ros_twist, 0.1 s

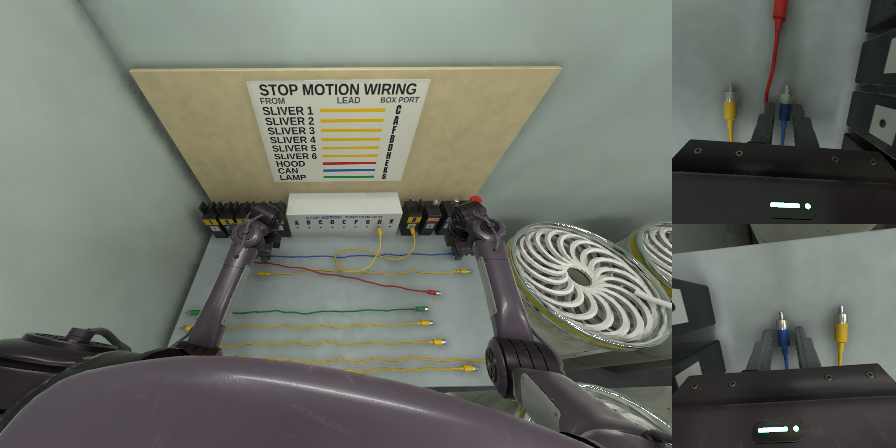R 589 -325 14, 5 -26 -96, -98 -18 0, 26. L 464 316 17, -5 26 -96, 98 19 0, 21. Base. Head 10 52. Camera 129 12 680, 60 11 -79, 17 -98 0

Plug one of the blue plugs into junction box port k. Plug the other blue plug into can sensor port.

right_twist: {linear: {x: 0.000, y: 0.000, z: 0.000}, angular: {x: 0.00, y: 0.00, z: 0.00}}
right_gripper: {position: 0.000}
left_twist: {linear: {x: 0.001, y: 0.001, z: 0.006}, angular: {x: 0.00, y: 0.00, z: 0.00}}
left_gripper: {position: 0.000}
cmd_vel: {linear: {x: 0.000, y: 0.000}, angular: {z: 0.00}}
head: {pan: 0.00, tilt: 0.00}
